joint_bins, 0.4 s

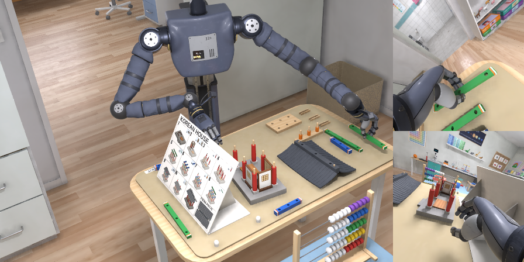R joints 29 36 -80 128 -21 -70 93, 404 -9 120, 30 36 -88, 94 4 34, 31, tips 15 24 124, 21 70 125, 4 70 125, -12 71 122, -27 73 109. L joints 24 50 -16 65 15 -92 99, 462 644 66, 0 0 -100, 31 -95 0, 13, tips 15 -31 124, 23 -59 125, 6 -59 125, -10 -42 56, -22 -42 51. Torso joints 741. Base. Camera 2047 -252 1263, -83 8 -55, 15 98 -9

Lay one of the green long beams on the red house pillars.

128 128 128 128 128 128 128 83 128 128 128 128 128 128 128 128 128 128 128 128 128 128 128 93 154 143 194 150 121 107 0 128 128 128 128 128 128 128 128 128 128 128 128 128 128 128 128 128 128 128
